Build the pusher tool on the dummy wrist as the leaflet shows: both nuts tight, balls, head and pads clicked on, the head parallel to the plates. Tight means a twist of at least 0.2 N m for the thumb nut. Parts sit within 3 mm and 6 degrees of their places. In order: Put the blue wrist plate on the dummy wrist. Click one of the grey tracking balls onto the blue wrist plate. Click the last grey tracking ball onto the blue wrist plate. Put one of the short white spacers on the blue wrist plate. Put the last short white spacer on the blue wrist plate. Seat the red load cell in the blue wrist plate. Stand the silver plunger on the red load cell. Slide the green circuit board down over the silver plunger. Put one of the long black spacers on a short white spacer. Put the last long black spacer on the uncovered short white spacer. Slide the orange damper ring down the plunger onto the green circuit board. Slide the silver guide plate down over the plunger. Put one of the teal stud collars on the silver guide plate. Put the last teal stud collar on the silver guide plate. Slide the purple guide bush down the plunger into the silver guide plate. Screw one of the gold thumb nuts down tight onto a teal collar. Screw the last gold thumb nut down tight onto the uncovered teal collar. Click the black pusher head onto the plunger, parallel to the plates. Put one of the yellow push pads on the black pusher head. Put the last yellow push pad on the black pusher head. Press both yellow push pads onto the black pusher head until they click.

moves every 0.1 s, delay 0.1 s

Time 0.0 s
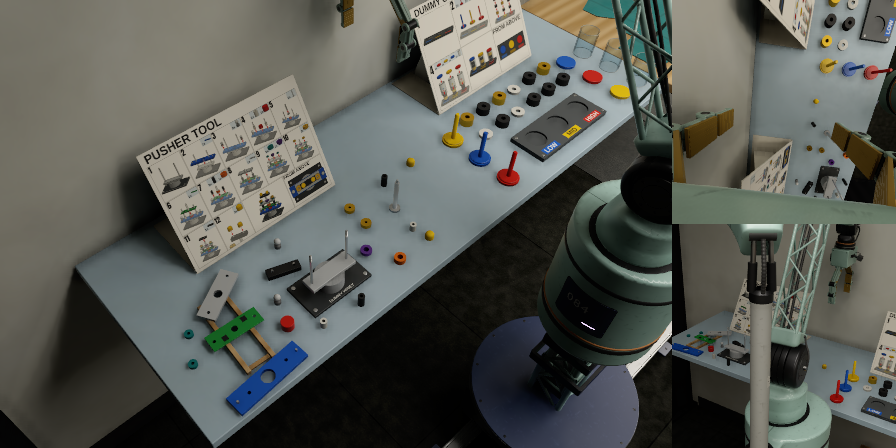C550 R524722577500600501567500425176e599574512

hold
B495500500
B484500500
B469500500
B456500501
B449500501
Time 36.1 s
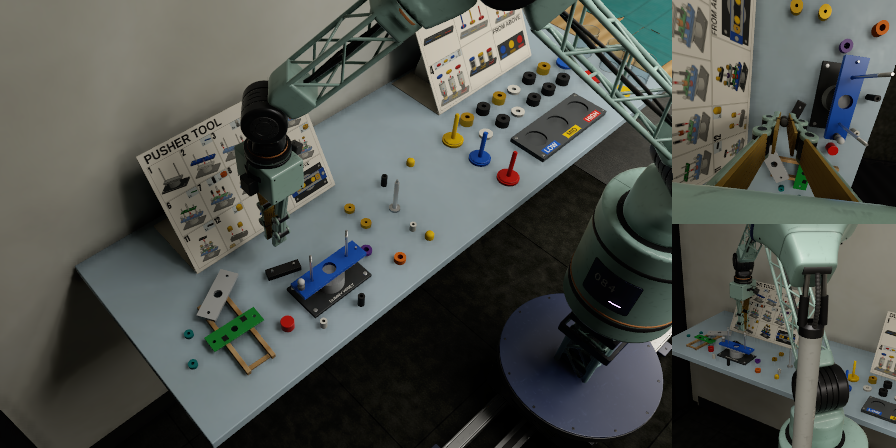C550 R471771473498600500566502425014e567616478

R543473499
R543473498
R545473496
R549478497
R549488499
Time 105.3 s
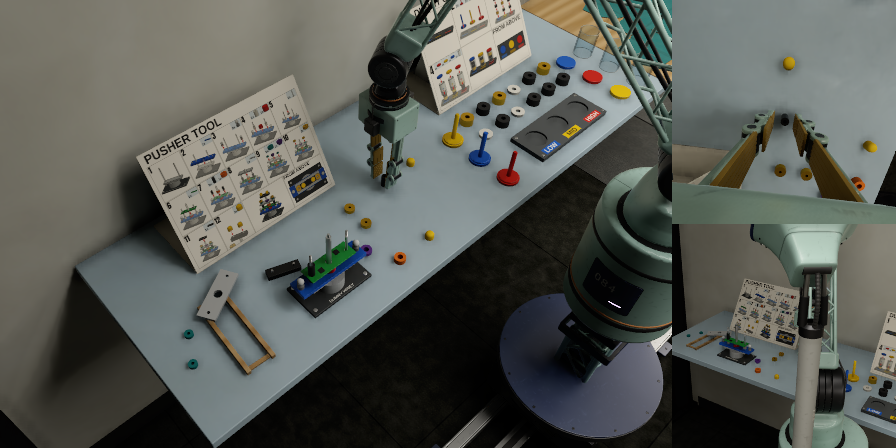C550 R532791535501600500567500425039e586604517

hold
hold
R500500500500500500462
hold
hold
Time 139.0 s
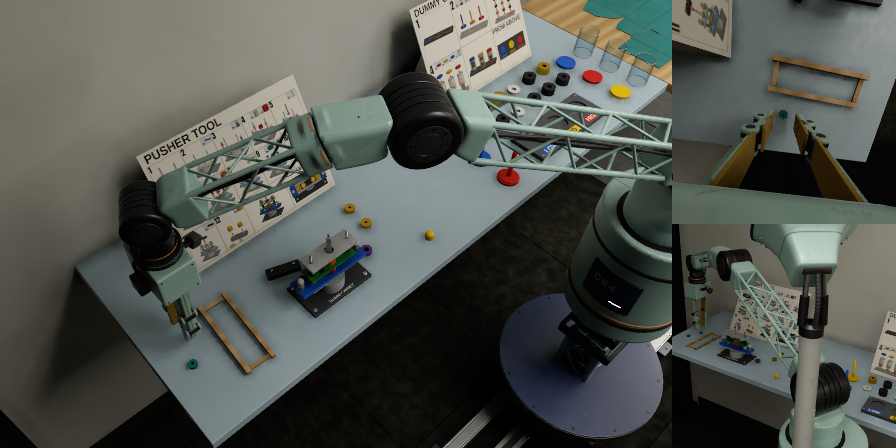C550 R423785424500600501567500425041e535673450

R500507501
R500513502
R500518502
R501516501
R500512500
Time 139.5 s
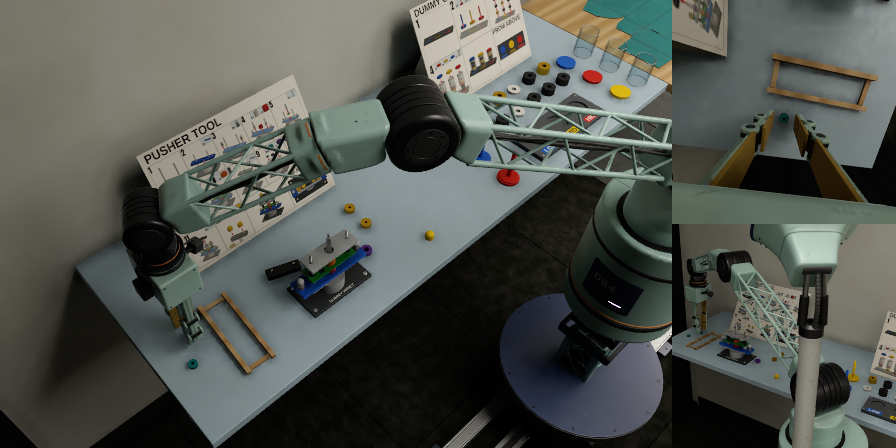C550 R423791425501600501567500425041e534675450

R499508500
R500504500
hold
hold
hold
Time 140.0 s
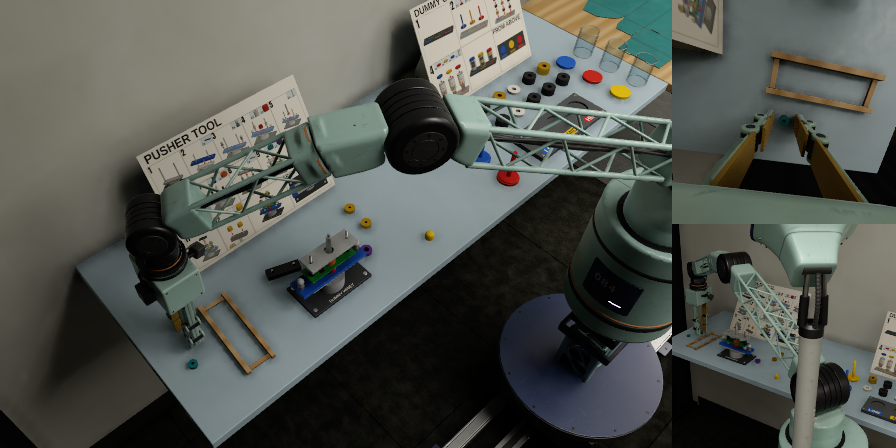C550 R423794425500600501567500425041e534676450

R500500500500500500490
R500500500500500500490
R500500500500500500490
hold
R500500500500500500469
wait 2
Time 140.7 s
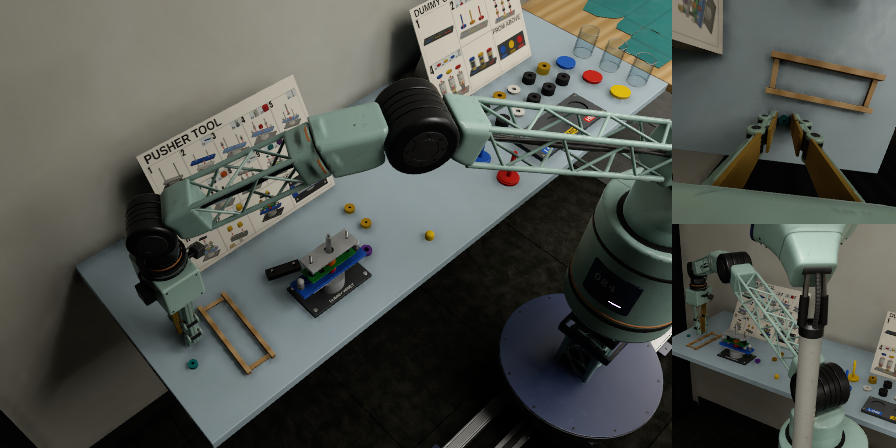C550 R423794425500600501567500425022e534676450

hold
hold
hold
R500493500
R501483501
R507468504
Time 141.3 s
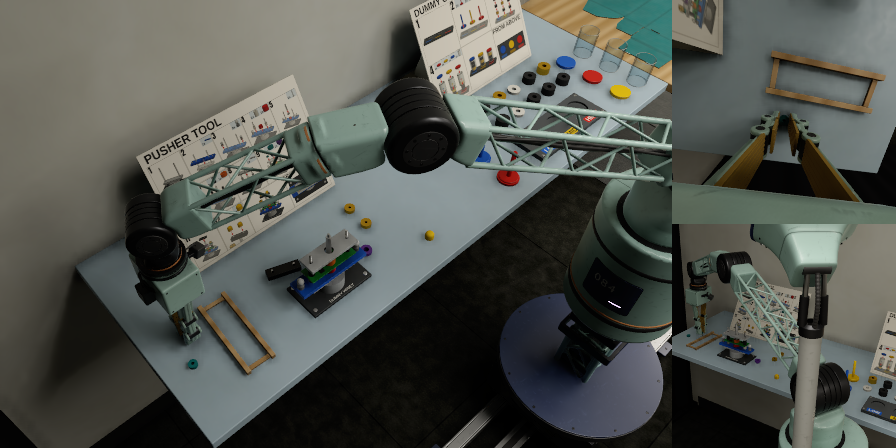C550 R423792425500600501567500425019e534674450

R515459508
R526460513
R534468518
R540475522
R543475523
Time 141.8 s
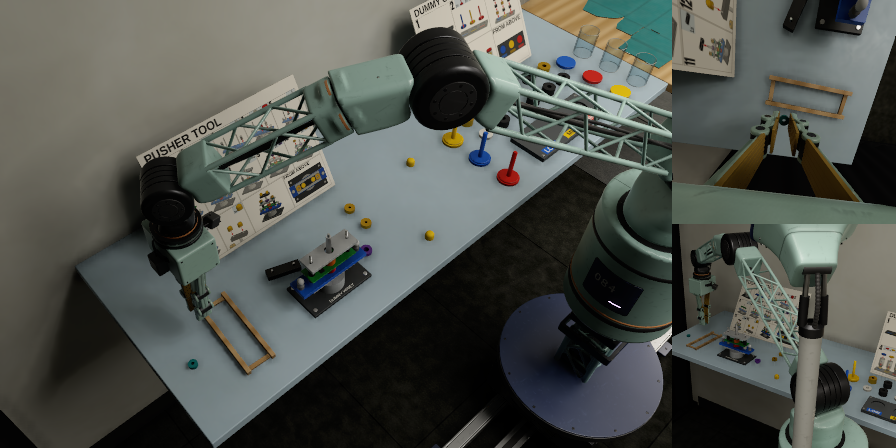C550 R434775430498600500567501425019e544651454

R544476523
R544477523
R543478523
R542478521
R543479520
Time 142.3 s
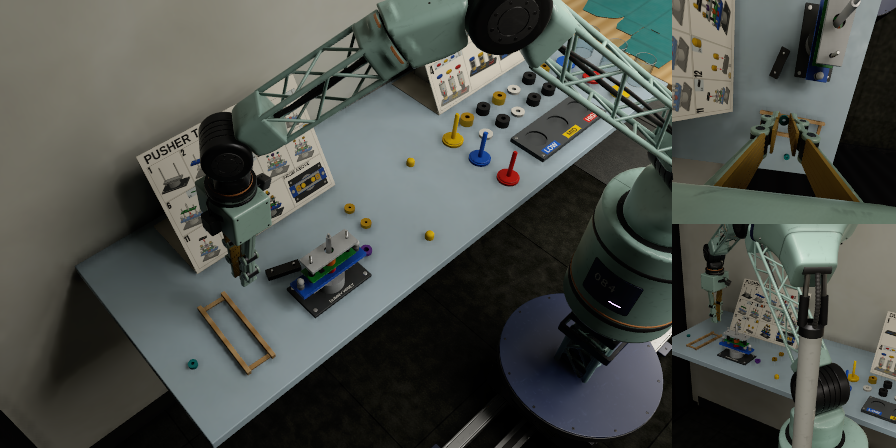C550 R459762444498600500567501425019e566619463

R544480520
R545479521
R545479522
R545479523
R544479523
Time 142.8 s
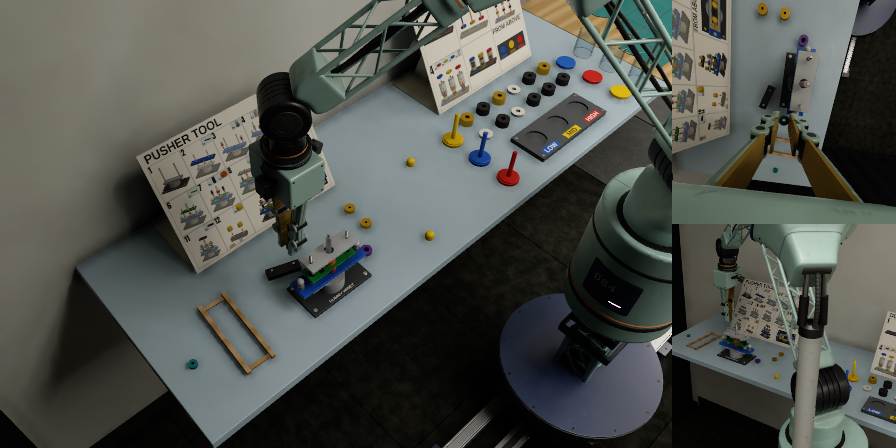C550 R484751455498600500567501425019e586600470

R542482522
R539488520
R532501516
R524513512
R514521507
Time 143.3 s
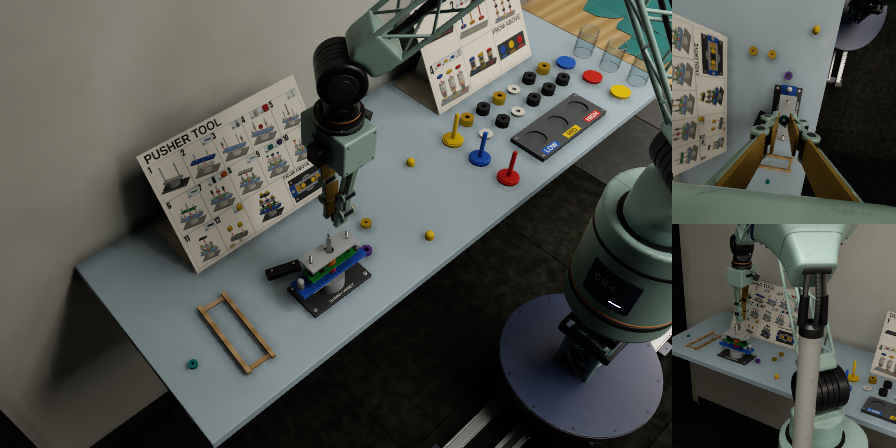C550 R505745465498600500566501425019e600590475

R507520504
R502515501
R500509500
R500504500
hold
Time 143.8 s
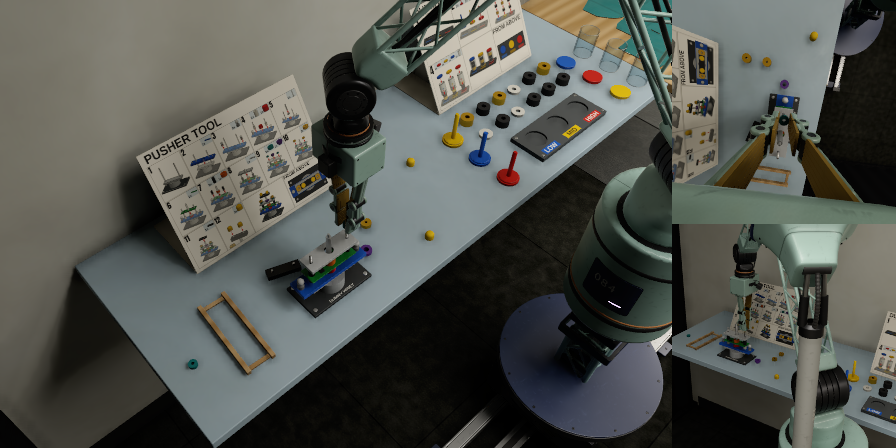C550 R507753467501600501567500425019e596592475

hold
hold
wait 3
R500504500
R499508501
R499509501
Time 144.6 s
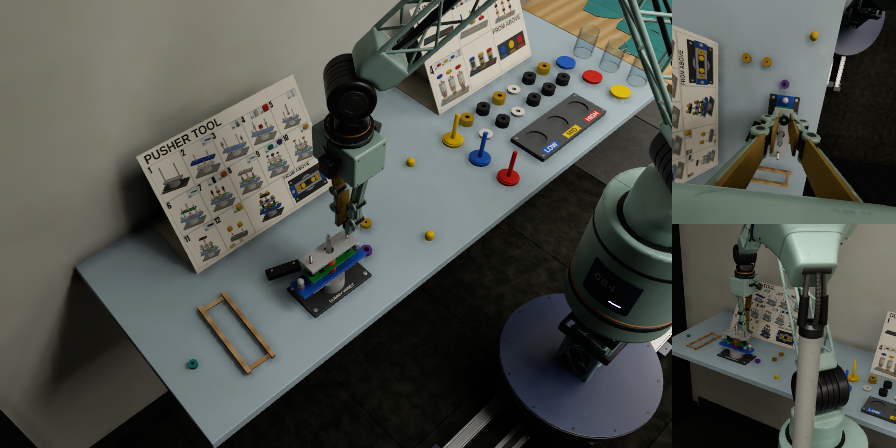C550 R508755467500600501567500425019e595593475

R500508500
R500507499
R500507499
hold
hold
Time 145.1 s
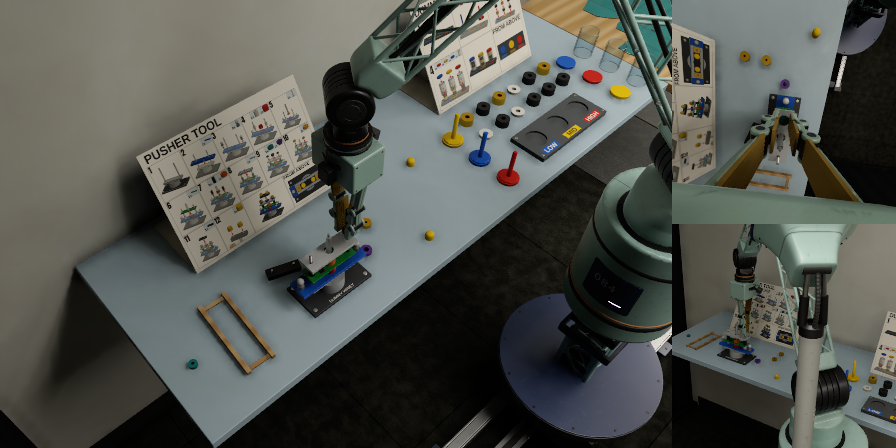C550 R507759467500600501567500425019e593594475

hold
hold
R500506500
R500510500
R500511500
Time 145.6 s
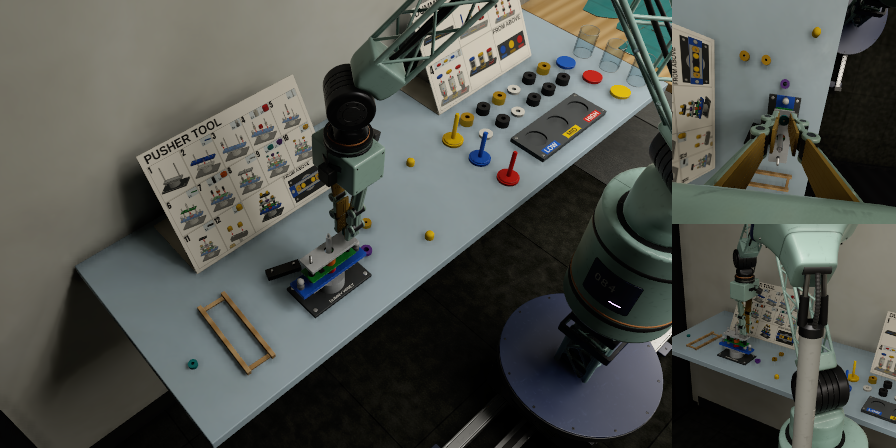C550 R507760467500600501567500425019e592595475

R500507500
R500504500
hold
hold
R500500500500500500515
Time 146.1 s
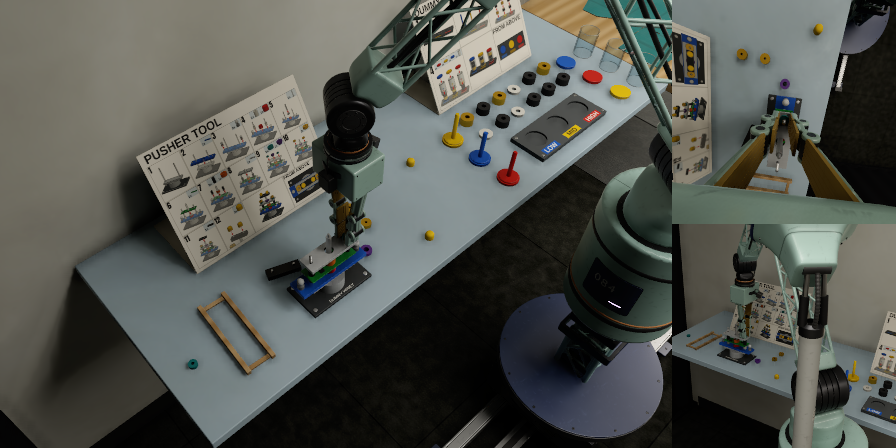C550 R507763467500600501567500425019e591596475

hold
hold
hold
hold
hold
R499491500
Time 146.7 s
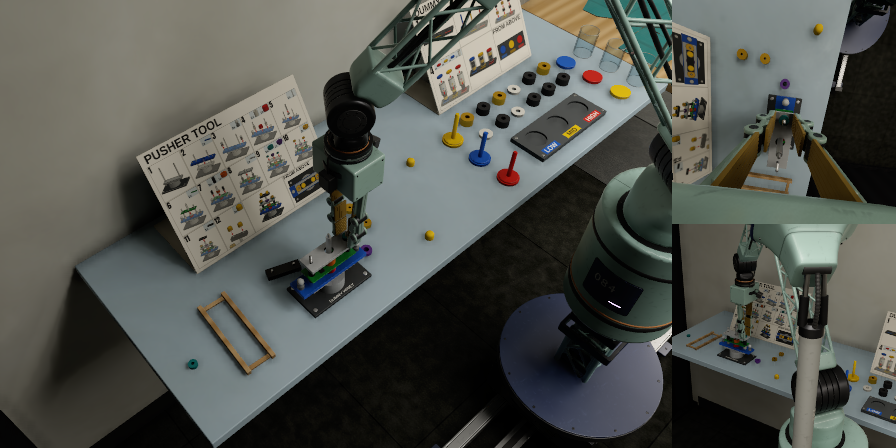C550 R507763467500600501567500425034e591596475

R498481499
R495467494
R488460488
R475469480
R462486475500500499508
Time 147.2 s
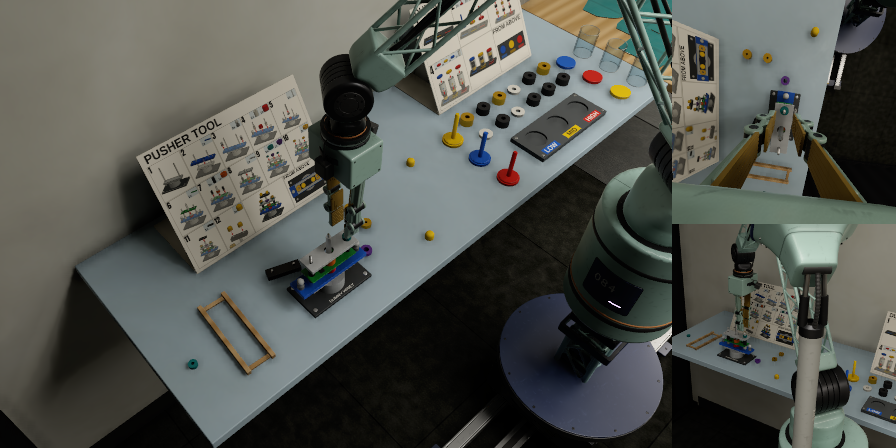C550 R503748463499600500567501425034e596593473

R456504470
R457513468
R457519468
R457522469
R458522469
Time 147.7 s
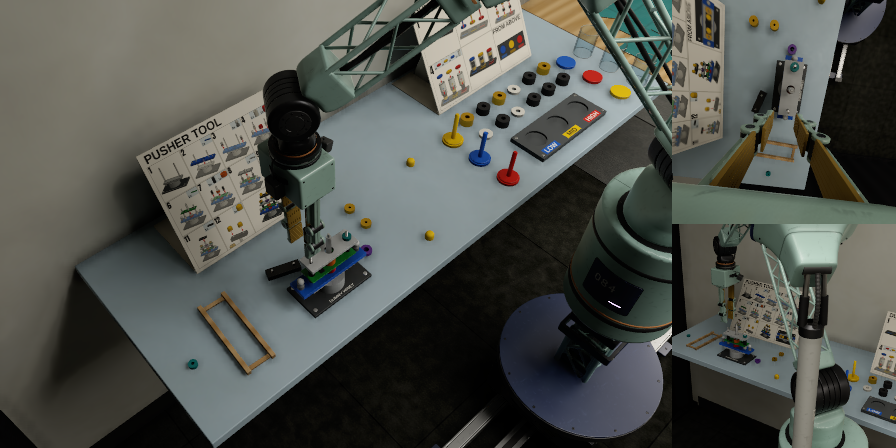C550 R481752447502600501567499425042e577608464

R457521469
R458520468
R458518468
R457517468
R457518469
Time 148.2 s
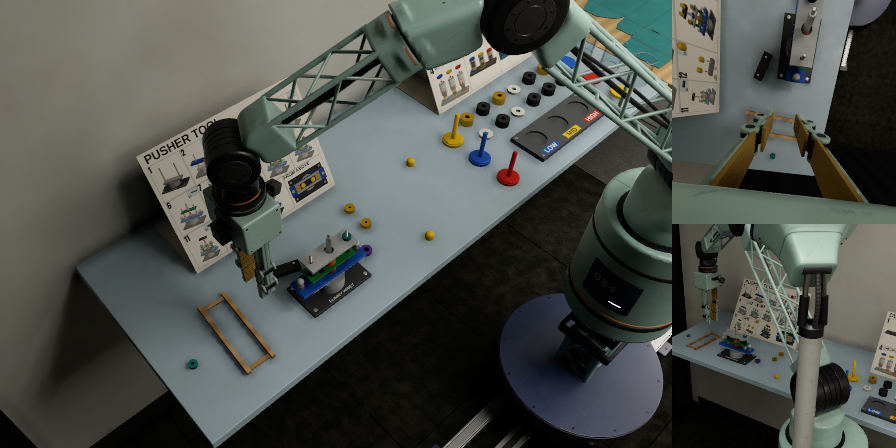C550 R461760432503600501566499425042e562625455

R458518468
R460518467
R461520468
R463523472
R470528479
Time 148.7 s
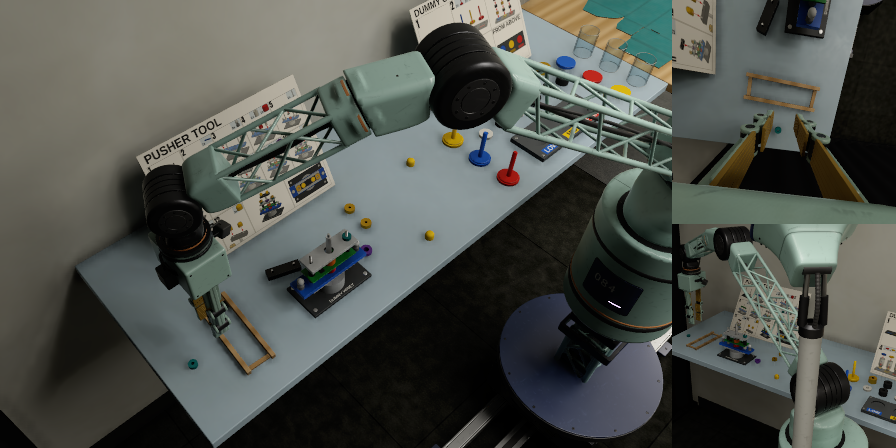C550 R437770414502600501567499425042e543657443

R478532485
R486530491
R491525495
R496517498
R498511499
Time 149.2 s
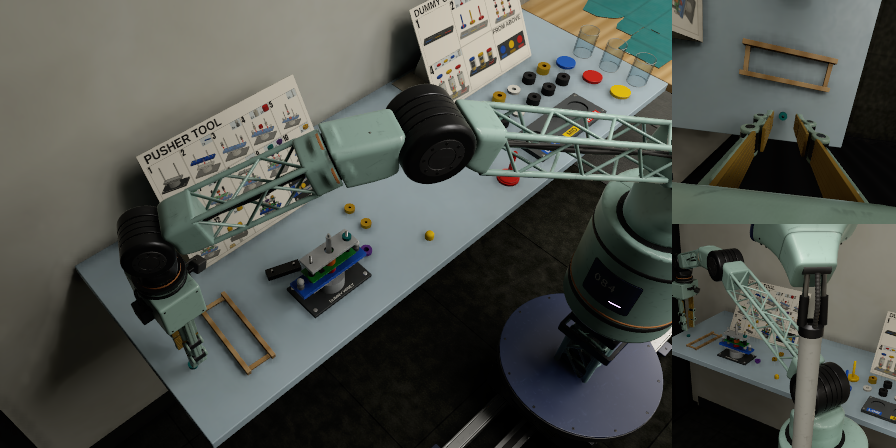C550 R429784408502600501566500425042e537673440

hold
hold
R500500500
hold
hold
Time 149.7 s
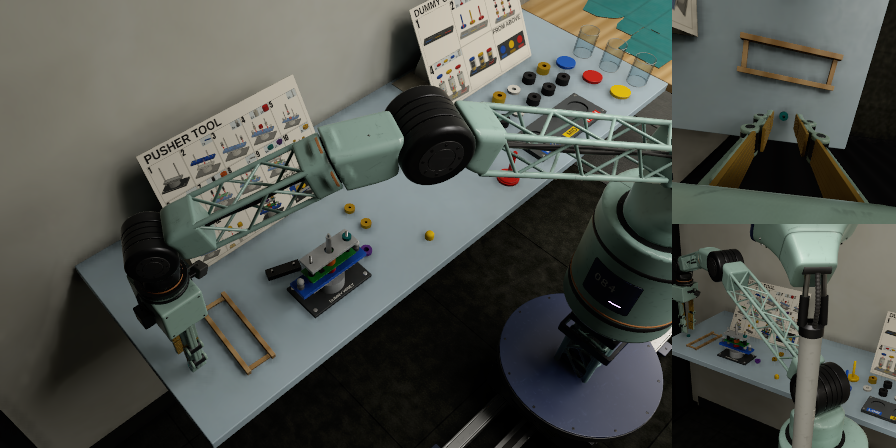C550 R428786408500600500566500425042e538672440

hold
R499506499
R499512498
R500517498
R500516498
R500512499
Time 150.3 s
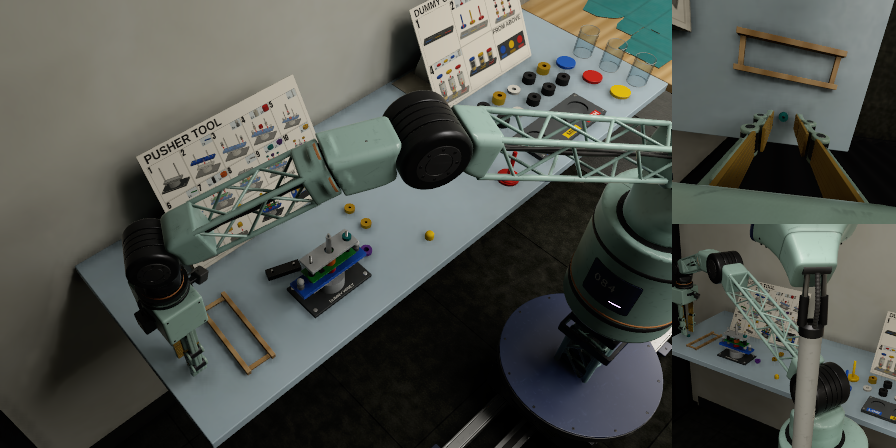C550 R428791407501600501566500425042e537675439

R499508499
R500503500
hold
hold
R500500500500500500460
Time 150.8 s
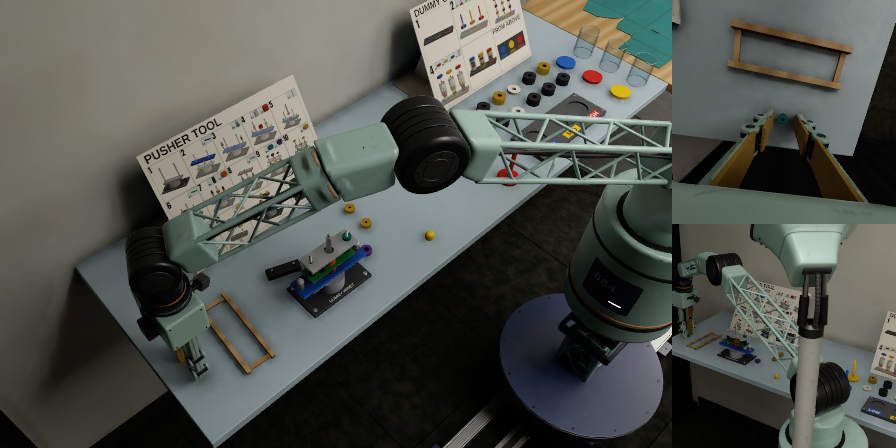C550 R428794407500600500567500425042e536676439

R500501500500500500460
R500500500500500500460
hold
R500500500500500500467
hold
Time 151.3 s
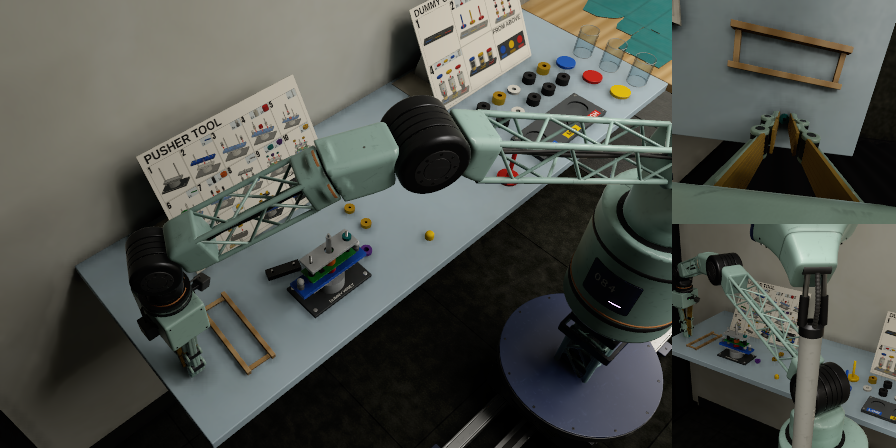C550 R428794407500600500567500425018e536676439

hold
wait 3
R500493501
R501484502
R506470505
R512462510
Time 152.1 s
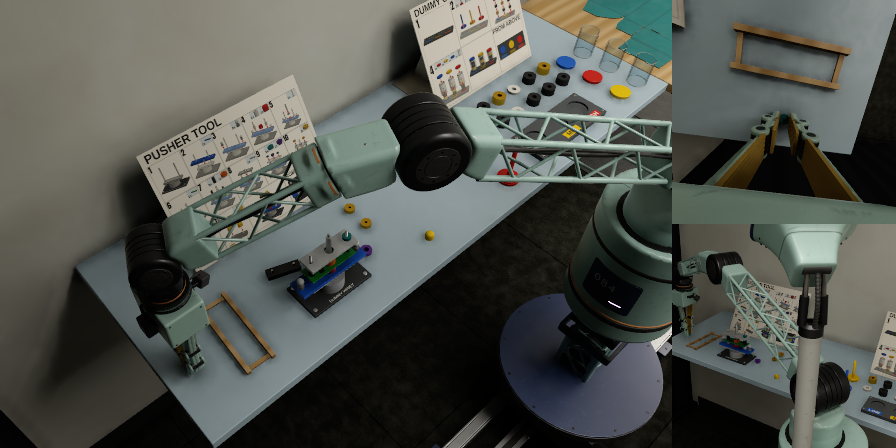C550 R428789407500600500567500425018e538671440

R522462517
R531469523
R536477527
R538480528
R539481528
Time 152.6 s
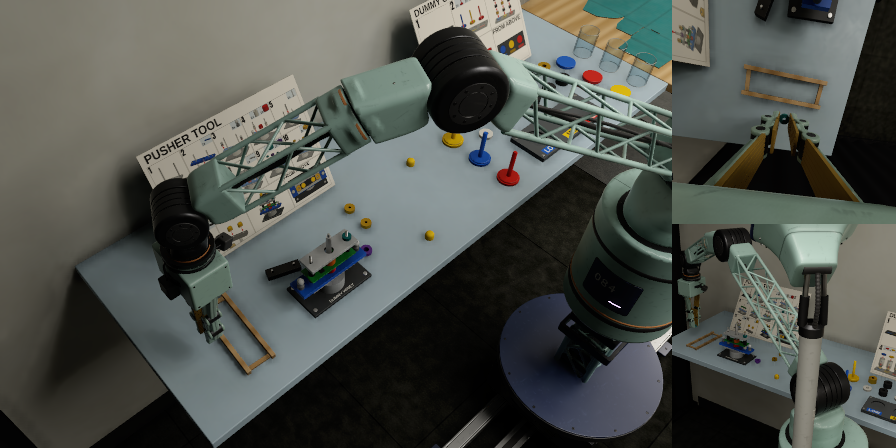C550 R443773418498600500567501425018e552641448

R539480528
R539479528
R539480528
R539480528
R538482528
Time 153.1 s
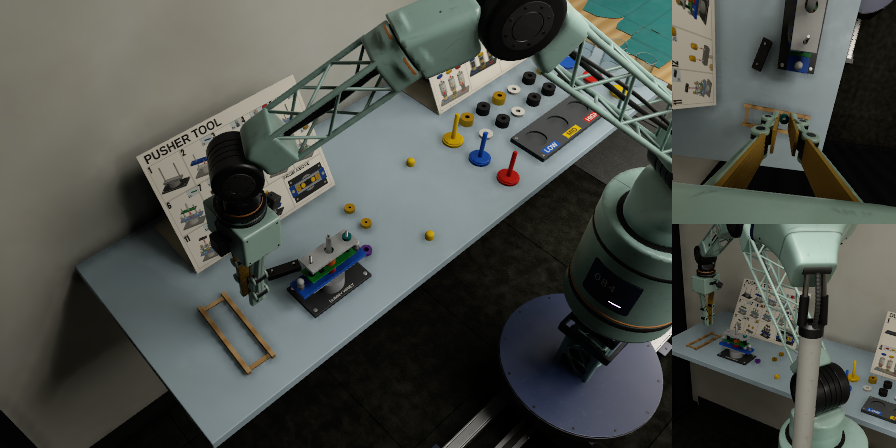C550 R462763432498600499567501425018e565622456

R536482527
R534483524
R530485520
R526487517
R520493514
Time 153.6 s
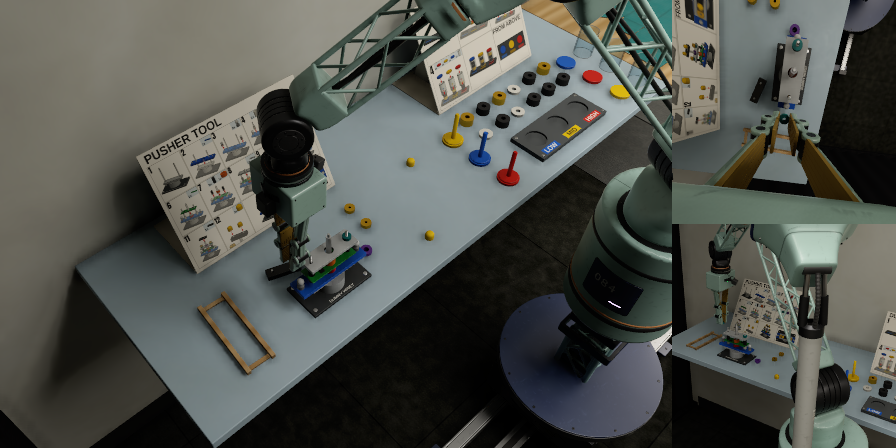C550 R481754445498600499567501425018e580605464

R515499512
R508505507
R502506503
R499504500
hold
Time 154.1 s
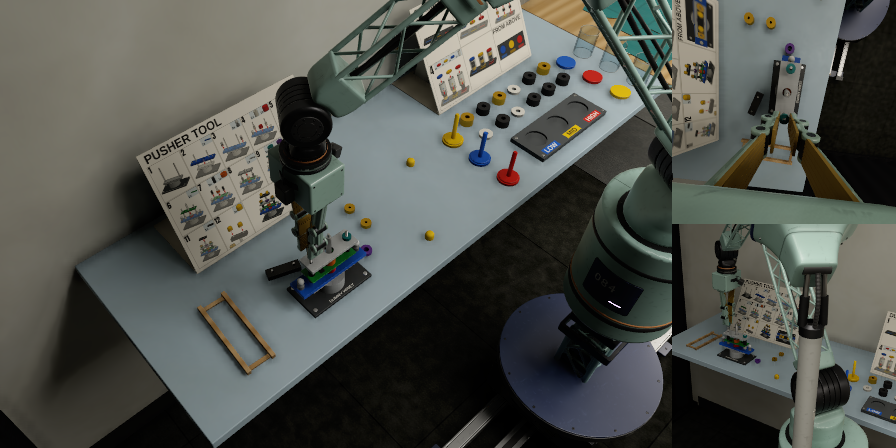C550 R488754450500600500567500425018e584602467

hold
hold
hold
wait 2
R500503500
R499507499
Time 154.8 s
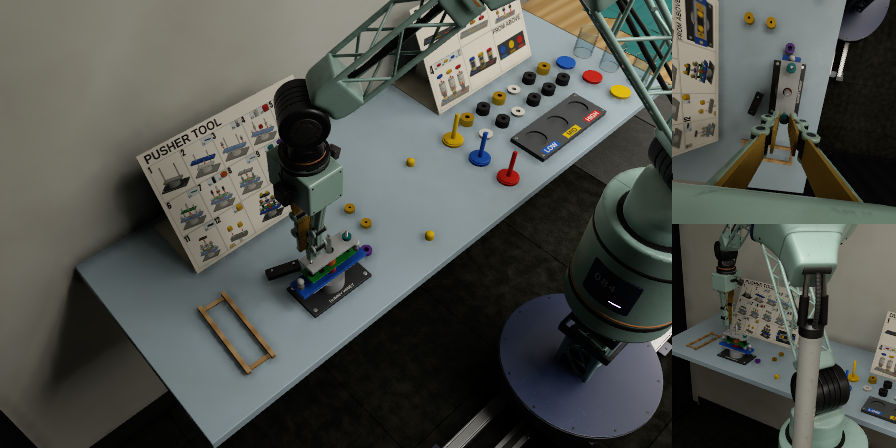C550 R488754450500600500567500425018e584602467

R499509499
R500508499
R500507500
R500507500
hold
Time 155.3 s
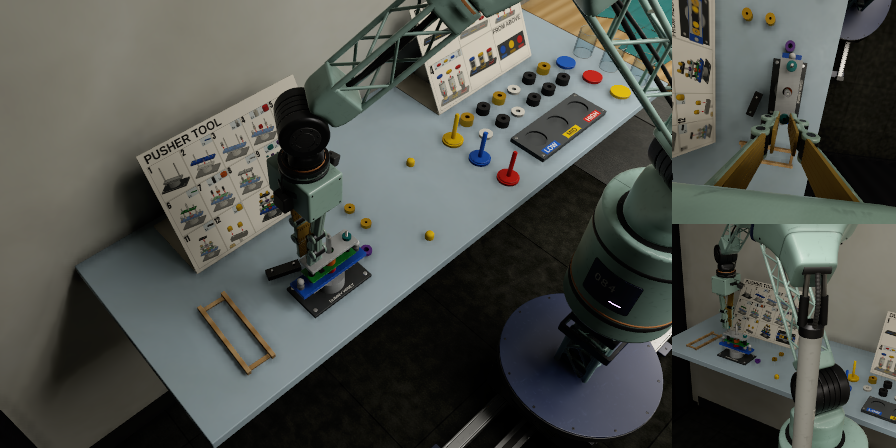C550 R488758450500600500567500425018e582604466

hold
hold
R499500500
hold
hold
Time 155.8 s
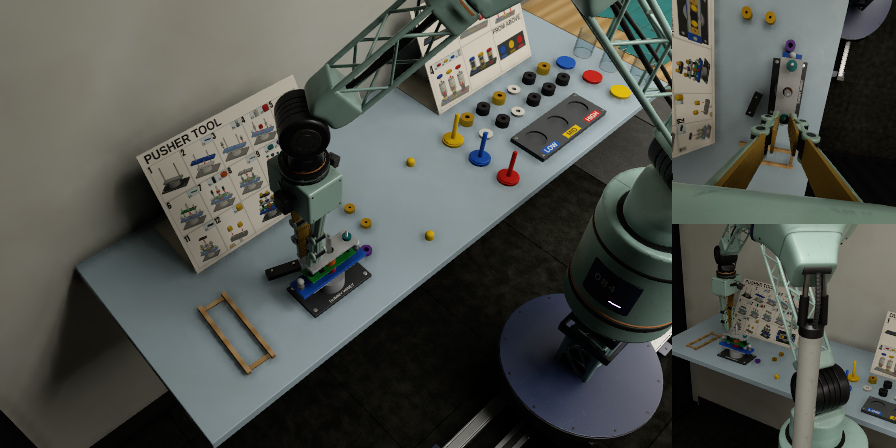C550 R488759450500600500567500425018e581604466

R499500500
hold
hold
R500505500
R501510500
R501512501
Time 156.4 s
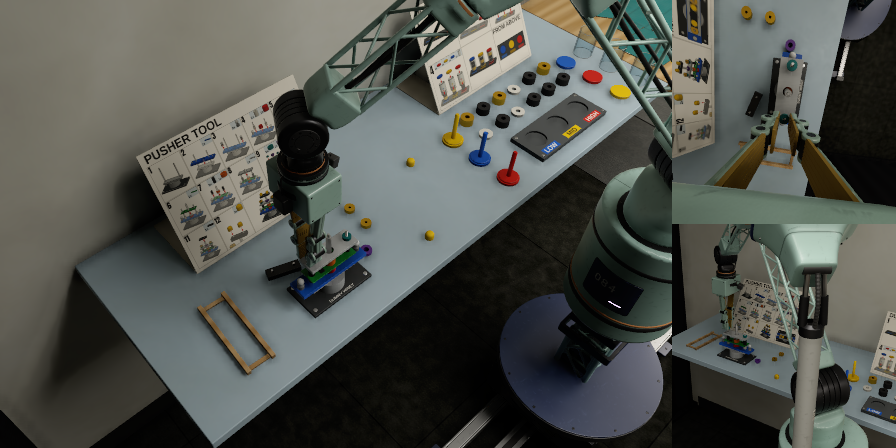C550 R488760450500600500566500425018e581605466

R501509501
hold
hold
hold
R501501501500500500515
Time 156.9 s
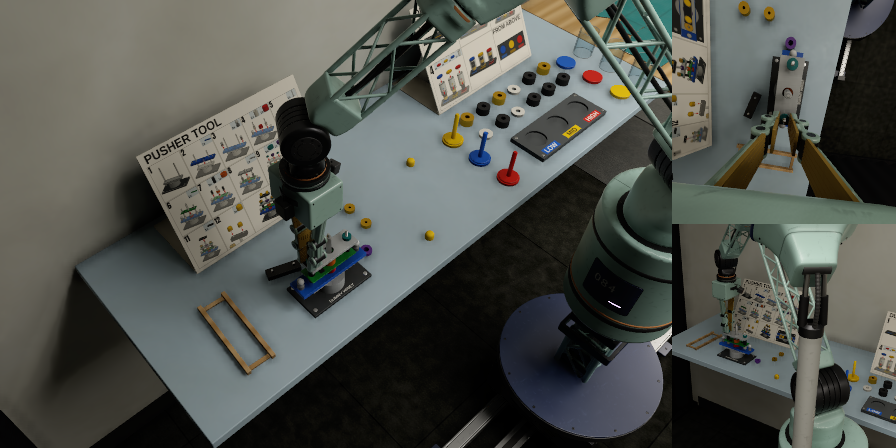C550 R488763450500600500566500425018e579606466

hold
hold
hold
hold
hold
hold
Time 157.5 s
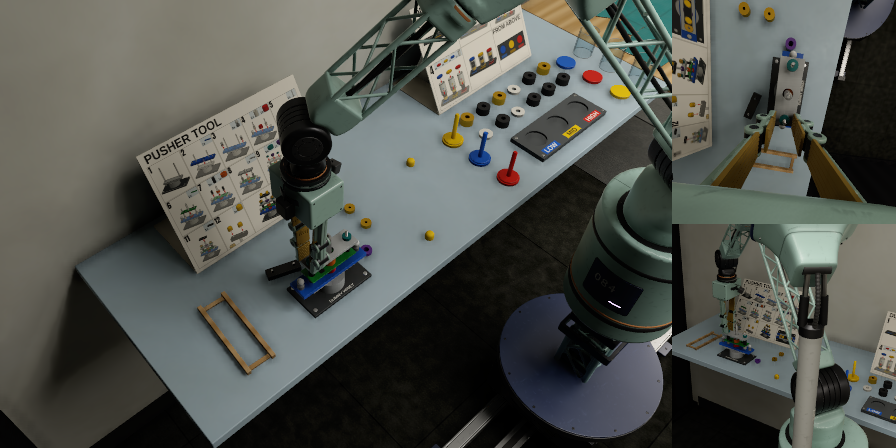C550 R488763450500600500566500425033e580606466

R499492500
R501482501
R508468507
R517462516500500500517
R529473527
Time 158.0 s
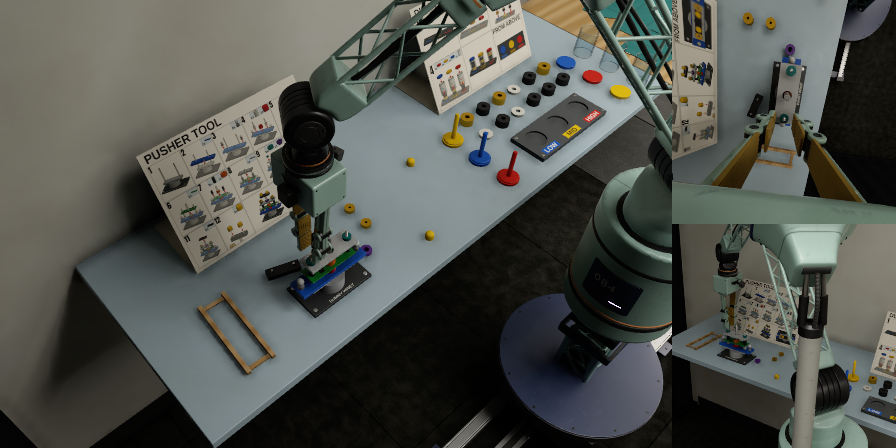C550 R490754452500600500566501425033e584602467

R537490534
R539503538
R538508539
R535519536
R532529531
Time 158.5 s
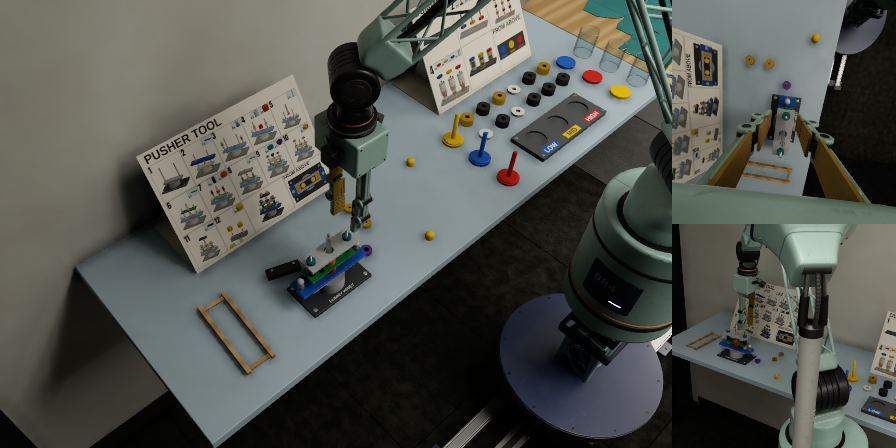C550 R510751471498600499567501425050e599590477

R523539523
R514545516
R505545508
R501539503
R500530501
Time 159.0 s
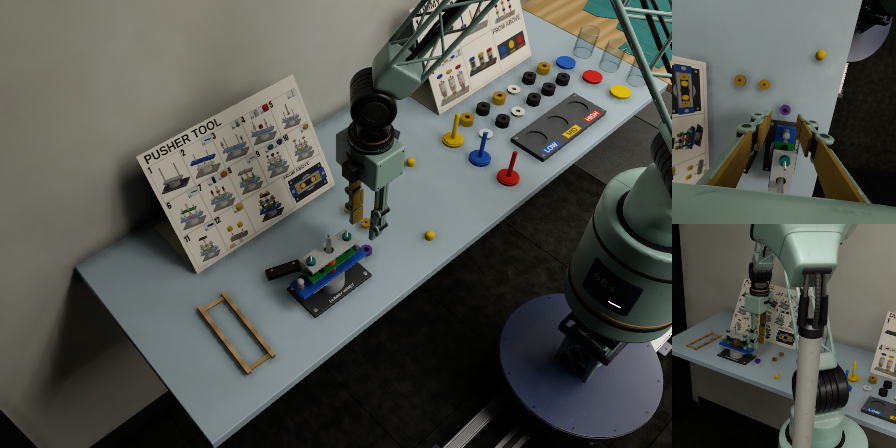C550 R518773480500600500567500425050e592595482

R501523500
R502515499
R501510499
R500505499
hold
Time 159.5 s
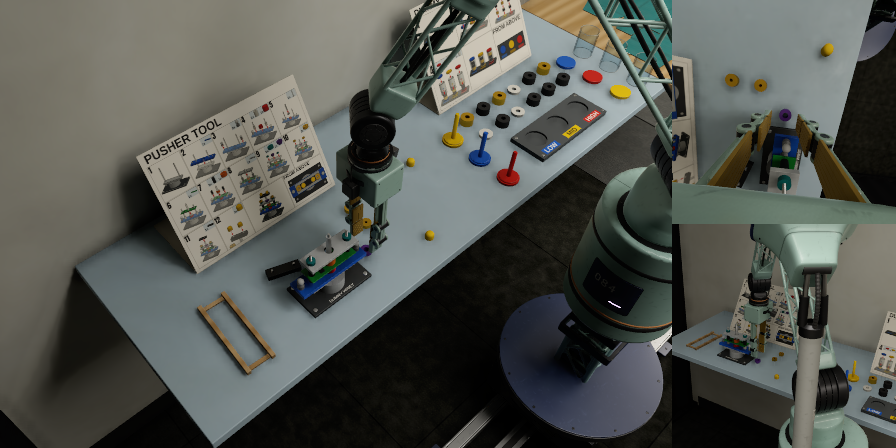C550 R518783480500600500567500425050e584601482

hold
hold
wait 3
R501500500
hold
hold
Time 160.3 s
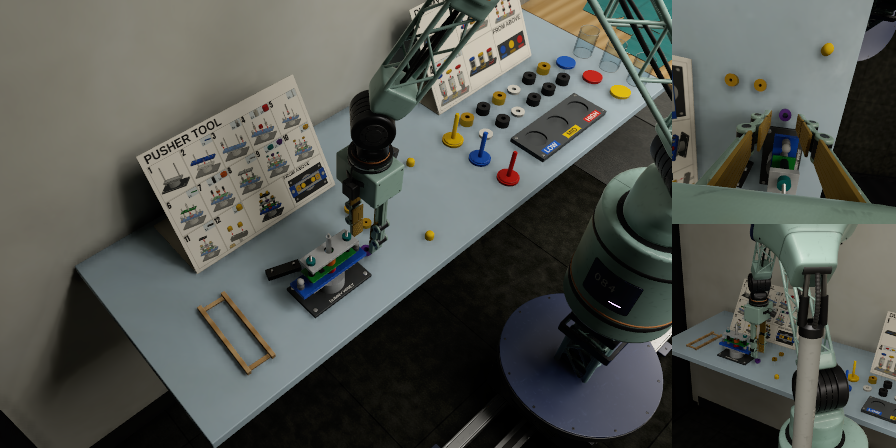C550 R519783480500600500566500425050e584600481

hold
R501506500
R502513500
R502518500
R501517499
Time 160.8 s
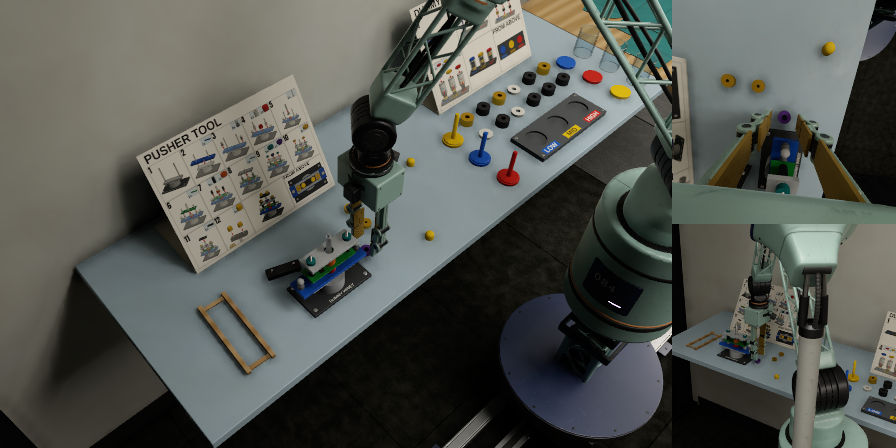C550 R519788480500600500566500425050e581603481

R501513499
R501509499
hold
hold
R500500500
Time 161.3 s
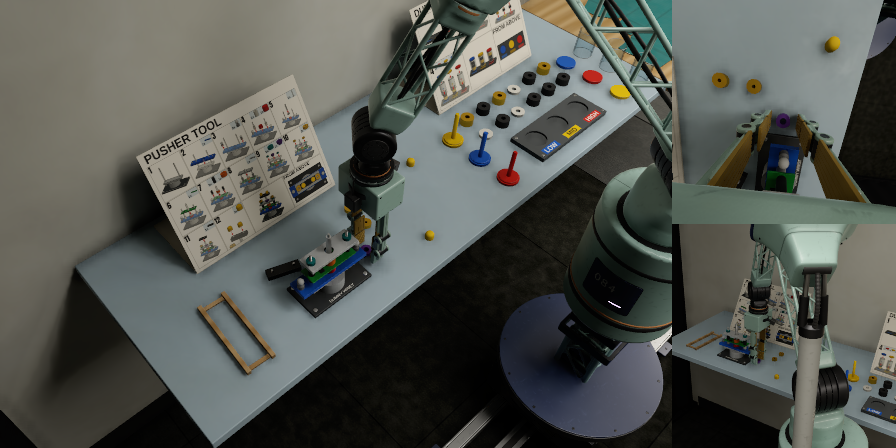C550 R520792480500600500566500425050e579605481

hold
R500500500500500500460
R500500500500500500460
R500500500500500500460
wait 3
R500500500500500500461
hold
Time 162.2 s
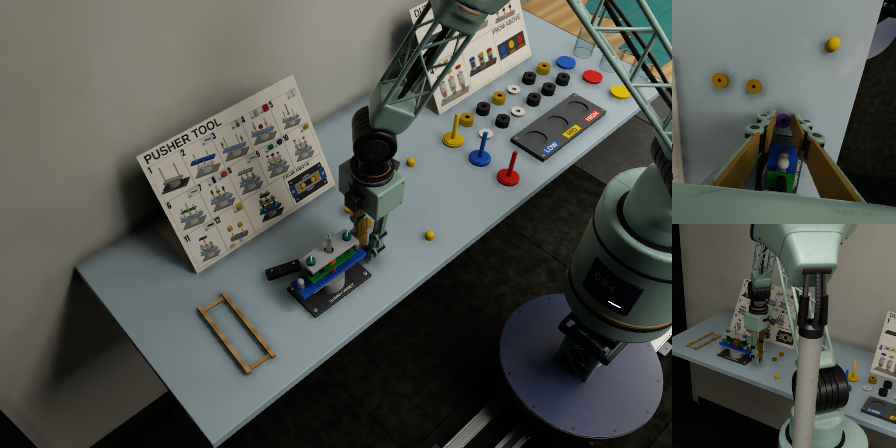C550 R520792480500600500566500425027e579605481

hold
hold
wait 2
R500492501
R500481502
R502466501
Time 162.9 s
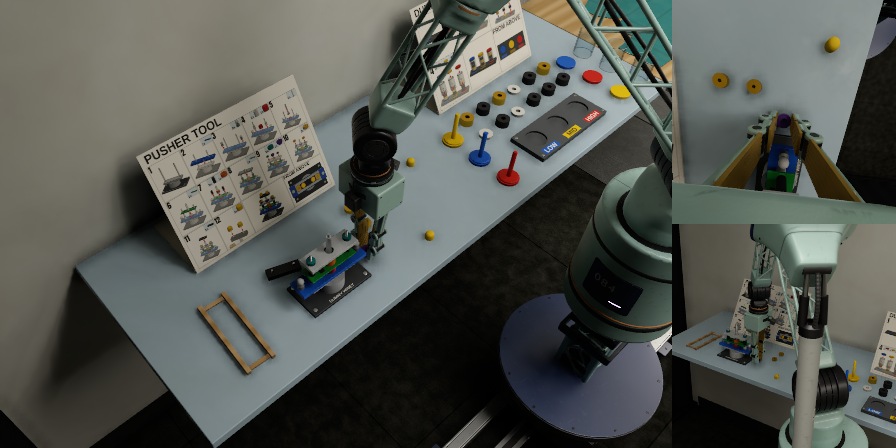C550 R520789480500600500567500425026e582603481

R502455500
R499447497
R493446493
R483450484
R475455477
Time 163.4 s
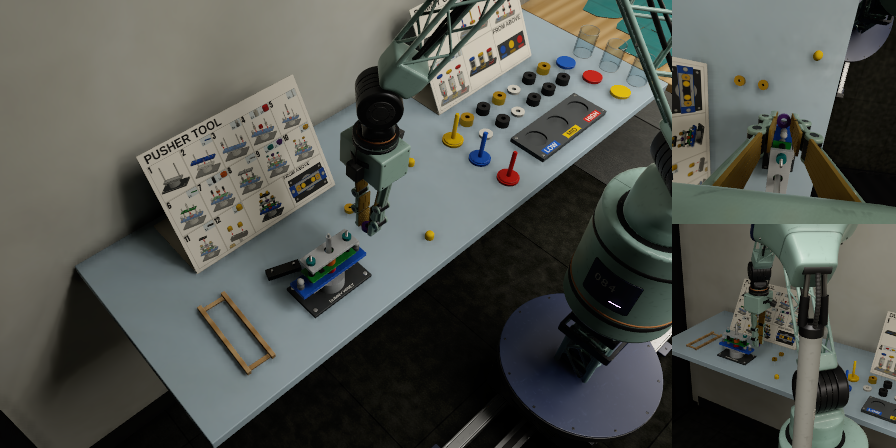C550 R518764478499600500566501425026e599591480

R471464472
R470471471
R472476474
R474480478
R479487482
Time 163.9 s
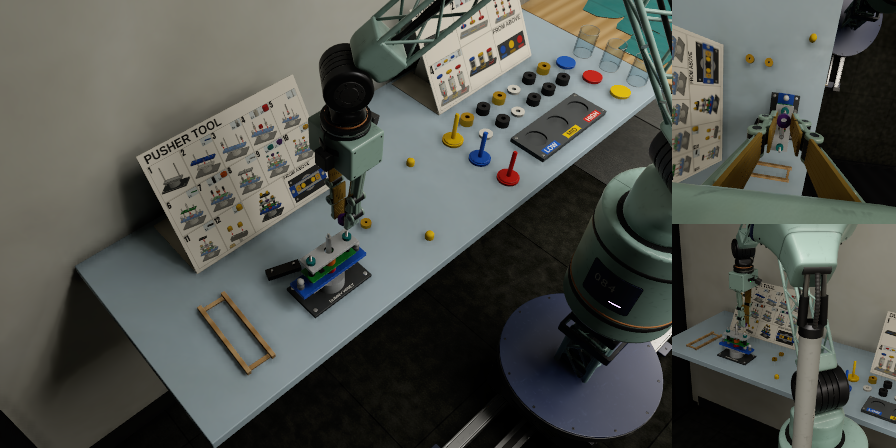C550 R504746464501600501566501425026e597592474

R484493485
R490500491
R496504496
R499505499
R500502500
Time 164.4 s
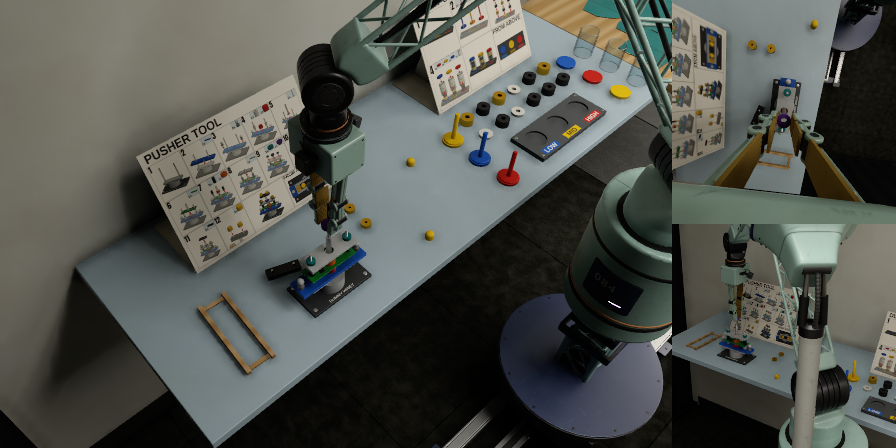C550 R498744459500600501566500425026e595594472

hold
hold
hold
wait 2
R501504500
R501508500
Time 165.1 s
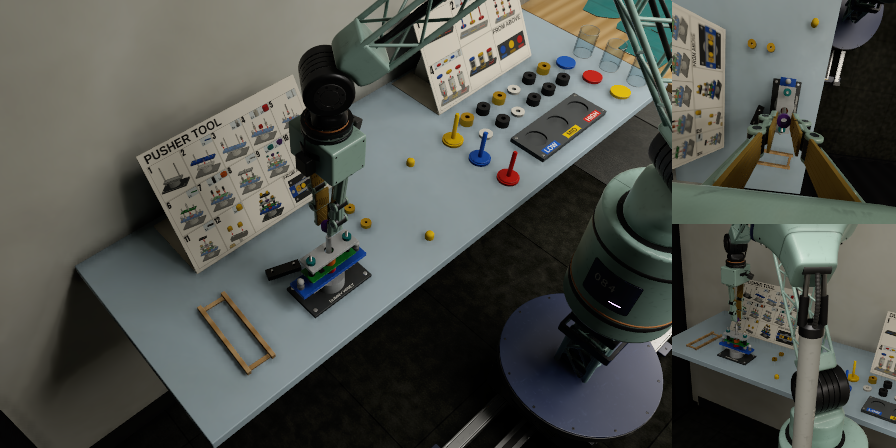C550 R498744459500600500566500425026e595594472

R501510501
R500508501
R500508500
R499508499
R500508499
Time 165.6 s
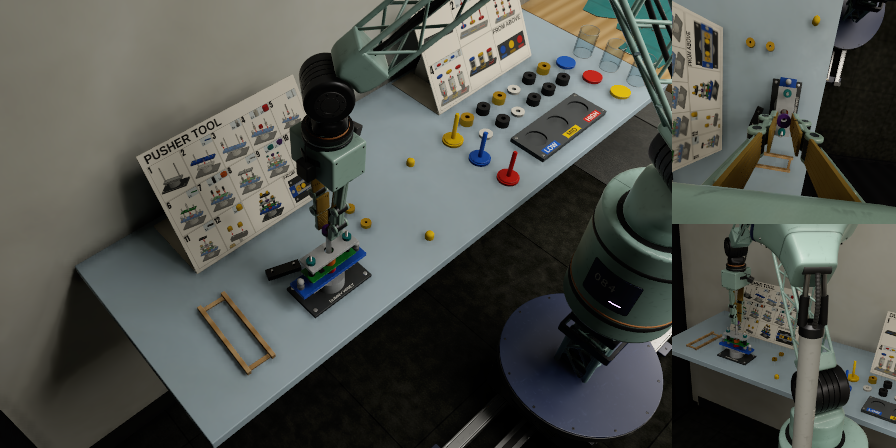C550 R498749459500600500566500425026e592595472

R500506500
hold
R500501500
R500500500
hold
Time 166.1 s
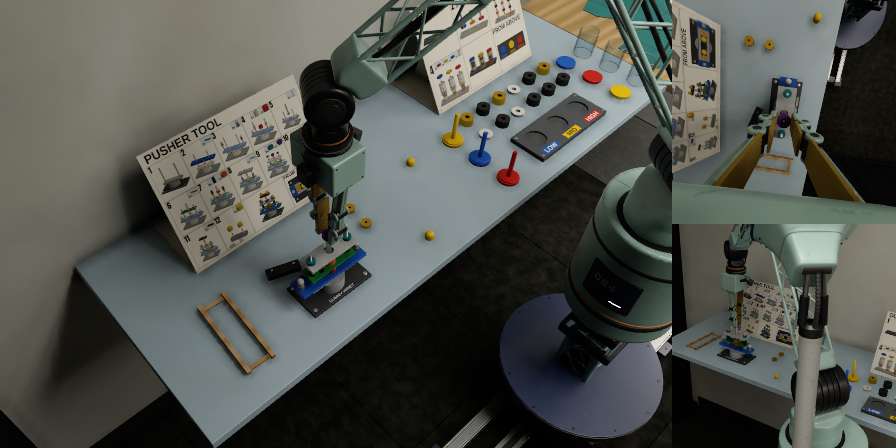C550 R498751459500600500566500425026e592596471

hold
R500506500
R500512500
R501518500
R502519501
R500517501
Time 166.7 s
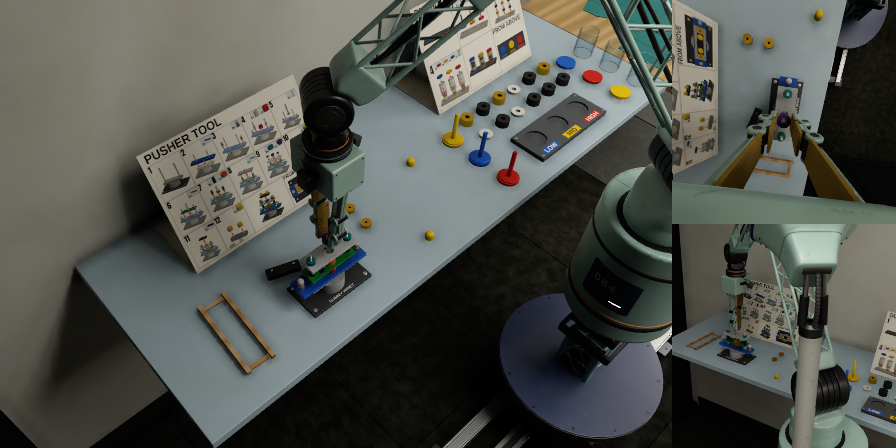C550 R498757459500600500566500425026e588598471

R500513500
R500509500
R500507500
hold
hold
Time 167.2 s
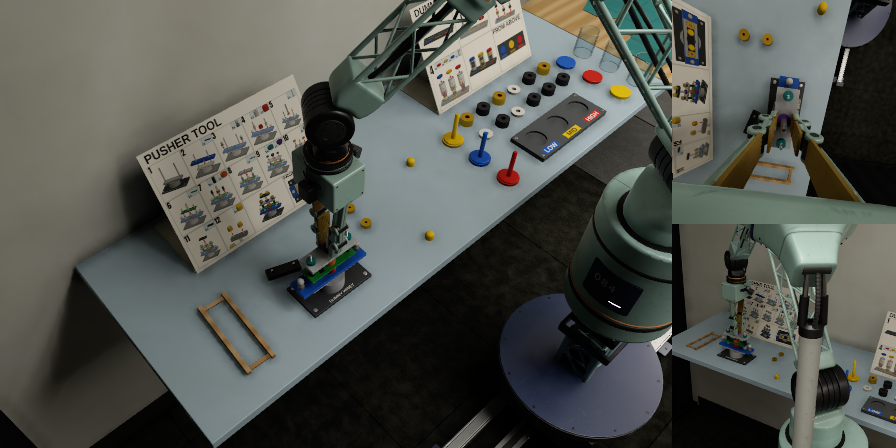C550 R498763459500600500566500425026e586600471

R500501500
hold
hold
hold
R500500500500500500516
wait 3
